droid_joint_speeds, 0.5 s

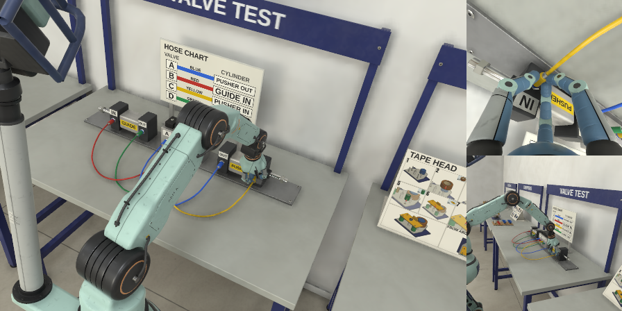R joints 5 44 78 5 32 -109, 665 -53 73, 33 0 -94, -16 98 -5, 9, tips 0 -17 150, 9 7 148, -5 7 146. Torso joints 291. Base. Camera -432 -418 1032, 74 31 -60, 46 -88 11

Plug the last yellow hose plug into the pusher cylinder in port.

[0.01, -0.06, 0.11, 0.02, -0.06, -0.02, 1.00, 0.000, 0.018, -0.016, -0.001, -0.004, -0.004, 0.007, -0.009, -0.007, 0.000, 0.001, 0.000, 0.000]
